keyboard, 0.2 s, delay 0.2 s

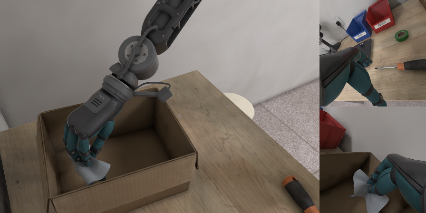R -121 447 319, -21 95 -22, -64 -31 -71, 0, tips 12 35 126, 21 51 126, 3 50 126, -13 48 122. L 439 455 238, 0 100 0, 62 0 78, 96, tips 15 12 123, 21 -106 124, 4 -106 125, -13 -107 122. Base. Camera 554, 4 68 73, 100 -5 0

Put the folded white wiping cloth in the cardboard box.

R> d5 f14 w5 x1
